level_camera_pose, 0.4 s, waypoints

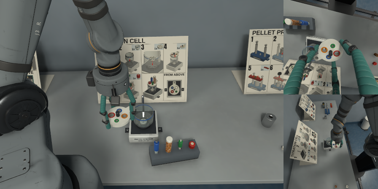R -98 538 464, 0 100 0, -58 0 -81, 84. Base. Camera 702, -2 69 73, 100 3 0
R476634366500600500442500419084 B500500500

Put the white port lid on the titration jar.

R488633375500600500484500401073
